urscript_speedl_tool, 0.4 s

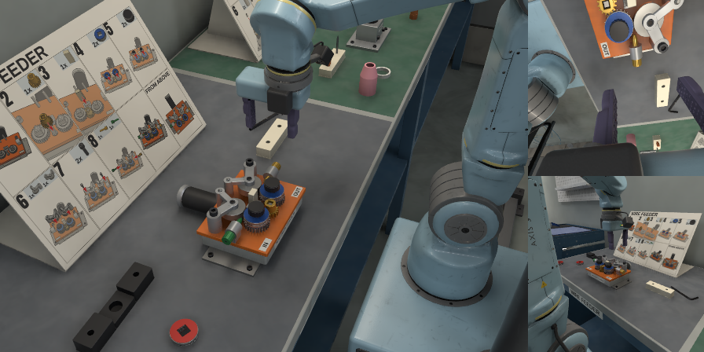R 25 535 718, 1 100 3, -91 0 41, 59. Camera 698, -2 66 75, 100 3 0

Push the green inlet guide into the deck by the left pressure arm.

speedl(in_tool([-0.026, -0.003, -0.008, -0.01, 0.08, -0.01]), a=5)
rq_move(44)
